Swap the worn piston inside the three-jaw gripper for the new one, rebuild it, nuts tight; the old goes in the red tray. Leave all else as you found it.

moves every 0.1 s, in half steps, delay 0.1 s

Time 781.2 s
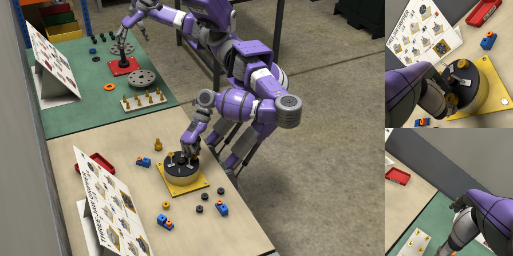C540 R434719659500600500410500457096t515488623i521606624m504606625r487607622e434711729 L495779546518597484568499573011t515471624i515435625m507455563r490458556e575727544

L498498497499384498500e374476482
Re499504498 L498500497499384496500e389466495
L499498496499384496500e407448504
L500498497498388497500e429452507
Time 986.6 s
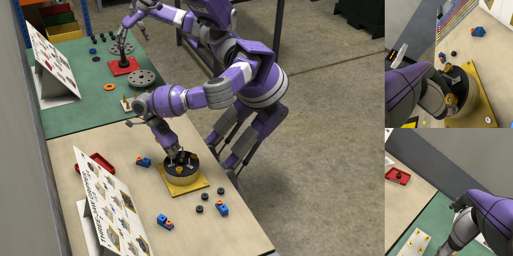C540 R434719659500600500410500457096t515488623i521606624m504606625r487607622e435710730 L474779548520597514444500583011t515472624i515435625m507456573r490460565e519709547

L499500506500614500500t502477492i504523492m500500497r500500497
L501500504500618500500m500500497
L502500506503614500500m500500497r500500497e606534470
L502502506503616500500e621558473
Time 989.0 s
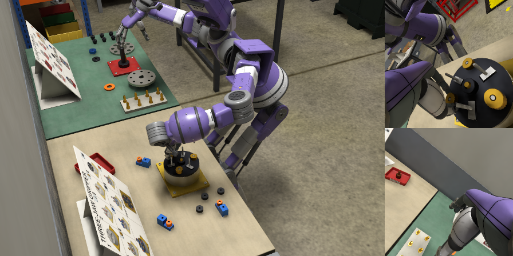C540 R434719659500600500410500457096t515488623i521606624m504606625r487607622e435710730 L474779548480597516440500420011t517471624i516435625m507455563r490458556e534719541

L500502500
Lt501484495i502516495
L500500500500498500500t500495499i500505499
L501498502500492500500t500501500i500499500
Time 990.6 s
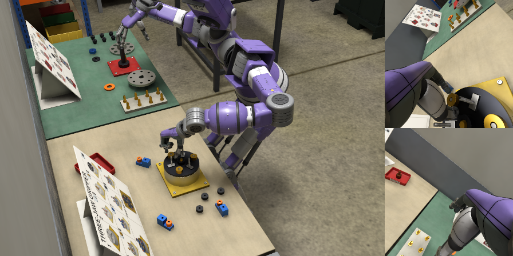C540 R434719659500600500410500457096t515488623i521606624m504606625r487607622e435710730 L474778549486597481578499438020t516477624i515429626m506457574r490460565e571724542

L497500502500416500500
L497498502501412502500
L496500501500410503500
Re501500502 L496504501498406501500e432480485
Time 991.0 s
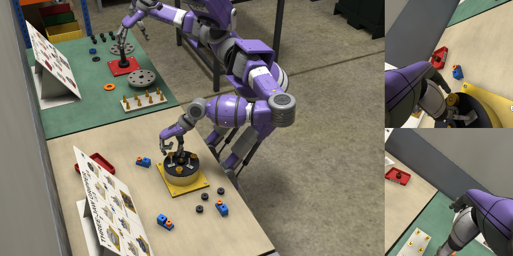C540 R434719659500600500410500457096t515488623i521606624m504606625r487607622e435710730 L474778549500597476600499494019t514477624i515429626m506457574r490460566e571725542

L496508498498396501500
L498506497498418501500
L499506498499458498500
hold
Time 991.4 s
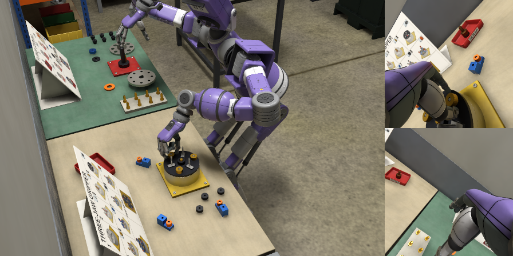C540 R434719659500600500410500457096t515488623i521606624m504606625r487607622e435710730 L474779549513597480584500555020t515477624i515429626m506457574r490460566e557721540

hold
Lt500499500i500502500
L500500500500502500500t500495500i500506500
L500500500500504500500
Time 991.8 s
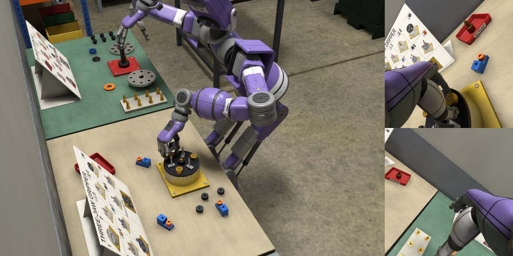C540 R434719659500600500410500457096t515488623i521606624m504606625r487607622e435710730 L474780549515597480581500559019t515477624i515430626m506457574r490460566e554721540

L500500500500506500500t500495500i500506500
L500500500500510500500t500496500i500502499
L501500502500514500500t500496499i500506498
L501500502500522500500t501487496i502515495m500500498r500500498
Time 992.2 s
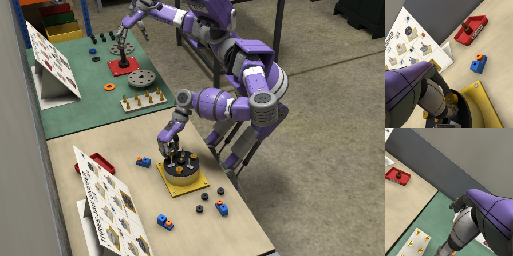C540 R434719659500600500410500457096t515488623i521606624m504606625r487607622e435710730 L474780549514597480584500555013t515473625i515434626m506457574r490460566e556721540

L501502502500554500500t502479493i504523492m500500497r500500497
L504500502500582500500t501477492i504525491
L504500502501578502500m500500497r500500497
L504500502501560502500m500500497r500500497
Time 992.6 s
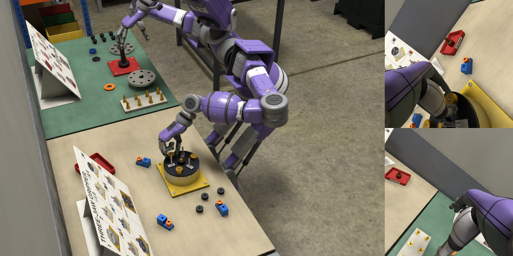C540 R434719659500600500410500457096t515488623i521606624m504606625r487607622e435710730 L474780549504597476599500516010t516471624i515436625m506456571r490460563e565723541

L503500500500548500500m500500497
L503500500500546500500m500500497r500500497
L503500500500544500500
L503500500500546500500m500500497r500499497
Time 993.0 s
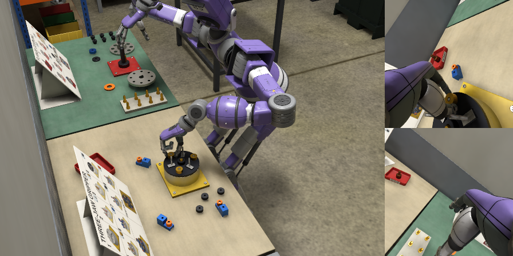C540 R434719659500600500410500457096t515488623i521606624m504606625r487607622e435710730 L474780549496597476598500482010t515471624i515436625m506456568r490460560e572725543

L502500499500544500500
L502500499500546500500m500500497r500499498
L502500499500546500500
L502500499500546500500
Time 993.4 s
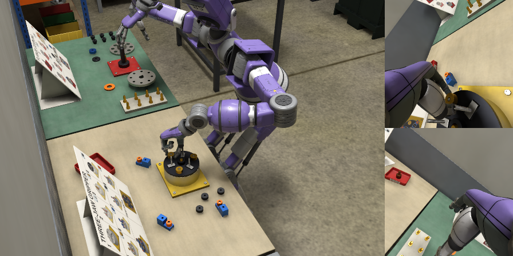C540 R434719659500600500410500457096t515488623i521606624m504606625r487607622e435710730 L474780549488597479587500452010t515471624i515436625m506456564r490458557e573725543

L502500499500544500500m500499499r500499499
L502500499500546500500
Re502500499 L502500499499546498500e474488493
L502500499499544498500
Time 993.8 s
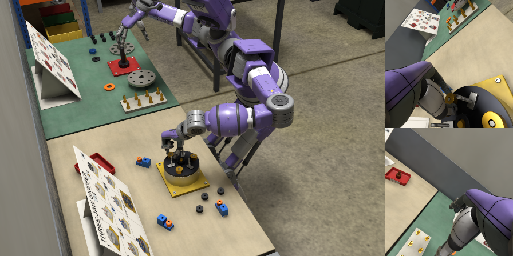C540 R434719659500600500410500457096t515488623i521606624m504606625r487607622e435710730 L474780549482597484568500426011t515471624i515436625m506455563r490457556e571725542

L500500497500544500500
L502500499500546500500
L502500499500544500500
L500500497500544500500
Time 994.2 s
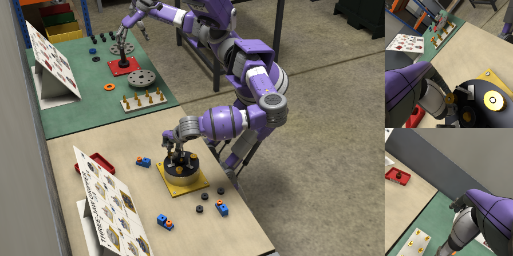C540 R434719659500600500410500457096t515488623i521606624m504606625r487607622e435710730 L474780549477597490541500409011t515471624i515436625m506455563r490457556e564723541

L500500497499544498500
L499500498499546498500e457488493
L499500498500544500500
L500500497500544500500
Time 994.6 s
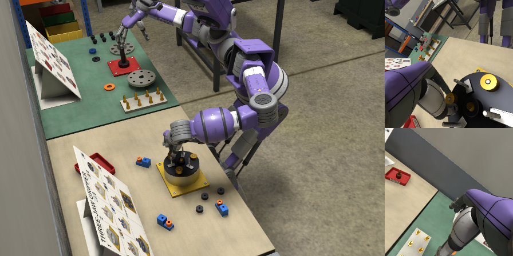C540 R434719659500600500410500457096t515488623i521606624m504606625r487607622e435710730 L474780549476597498510500401011t516471624i515436625m506455563r490457556e556722540

L500500497500544500500
L499500498499546498500
L499500498499546498500e453492501
L500500497499544498500t497478492r500499500
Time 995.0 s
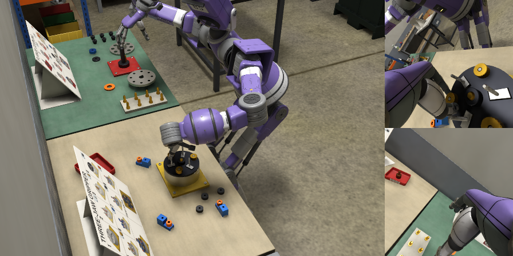C540 R434719659500600500410500457096t515488623i521606624m504606625r487607622e435710730 L474780548476597505478500402011t519471624i515436625m506455563r490457556e547721539

L500500500500494500500
hold
hold
hold
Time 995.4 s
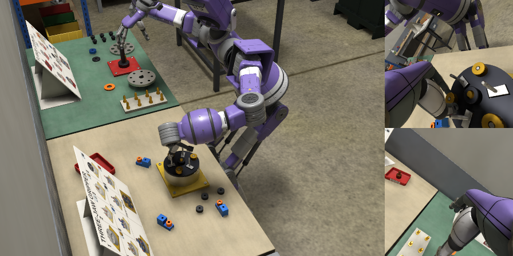C540 R434719659500600500410500457096t515488623i521606624m504606625r487607622e435710730 L474780548476597506477500403010t517471624i515435625m506455563r490457556e546721539

hold
Lt497483494i503520493
Lt499493498i501508498
L498500501t500501500i500499500
Lt500501500
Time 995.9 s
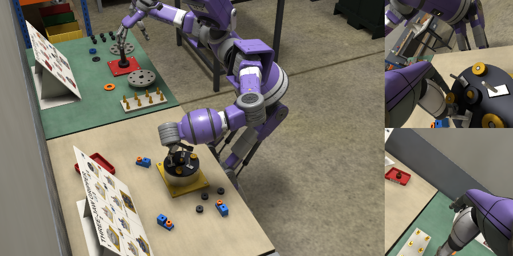C540 R434719659500600500410500457096t515488623i521606624m504606625r487607622e435710730 L474780548476597506477500403012t517471624i515435625m506455563r490457556e546721539

Lt500501500i500498500
Lt499502500i500498500
Lt499505500i500495500m500500501r500501501
Lt498506500m500501505r500502505
L500500500t497506500m500502507r500503507
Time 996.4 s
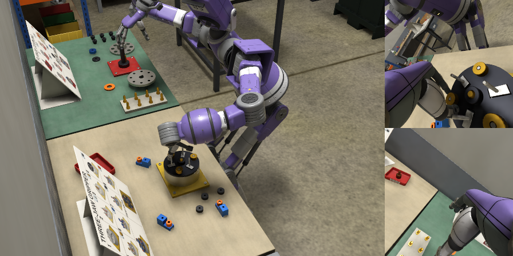C540 R434719659500600500410500457096t515488623i521606624m504606625r487607622e435710730 L474780549476597506477500403017t517475624i515430626m506455564r490457556e545721539

Lm500501507r500502507
Lt498504501m500500503r500501505
L502498499m500500502r500500503
L500496500m500500502
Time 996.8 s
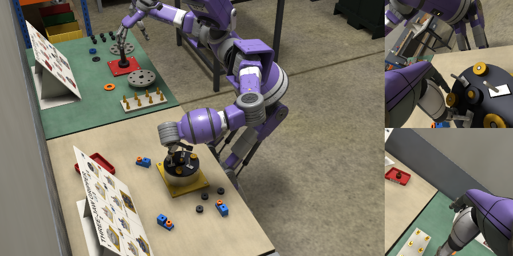C540 R434719659500600500410500457096t515488623i521606624m504606625r487607622e435710730 L474779549476597506477500403022t514479624i515428626m506457571r490460565e545721539

L500480500t501501500r500500501
L502462499m500500502
L502448499500496500500t501498500m500499502
L497446502500488500500
